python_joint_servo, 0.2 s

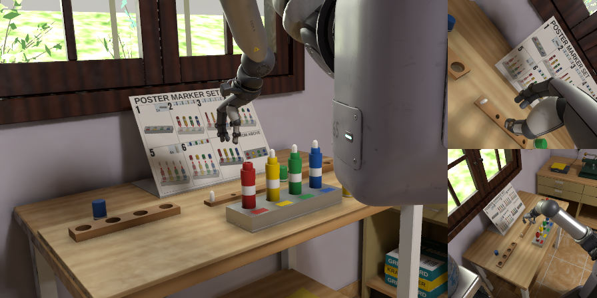R joints 140 32 -75 106 107 -36 -104, 214 -616 179, 0 -1 -100, 55 -84 1, 28, tips 12 19 104, 20 59 105, 5 60 106, -9 34 55. Torso joints 834. Base. Camera 231 371 365, 0 -98 -21, -100 1 -4
arm.servo_j([2.443, 0.559, -1.309, 1.854, 1.861, -0.634, -1.809])
arm.gripper.move(0.028)
arm.move_thumb(0.012, 0.019, 0.104)
arm.move_index(0.020, 0.059, 0.105)
arm.move_middle(0.005, 0.060, 0.106)
arm.move_ring(-0.009, 0.034, 0.055)
torso.move(0.834)
base.move(0.000, 0.000, 0.000)

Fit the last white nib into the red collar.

arm.servo_j([2.370, 0.632, -1.184, 1.700, 1.850, -0.540, -1.716])
arm.move_thumb(0.013, 0.020, 0.104)
arm.move_ring(-0.009, 0.034, 0.056)
